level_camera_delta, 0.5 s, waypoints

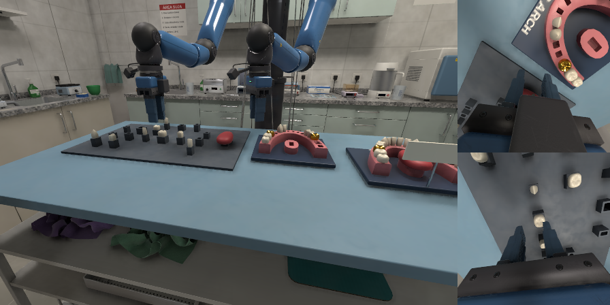R -229 153 665, 0 100 0, 23 0 97, 33. L 91 154 681, 1 100 0, 25 0 -97, 33. Base. Camera 1151, 0 38 92, 100 0 0

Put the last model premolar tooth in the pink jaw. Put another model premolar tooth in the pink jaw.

R500500500500500500500 L391500512500555501500 B500500500
